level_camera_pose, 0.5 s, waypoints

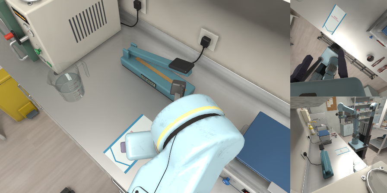R 35 411 156, -10 94 33, 99 6 13, 72. Base. Camera 799, -1 84 54, 100 1 0
R509603289490594533599506513072 B500500500

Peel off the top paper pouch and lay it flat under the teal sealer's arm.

B499631501
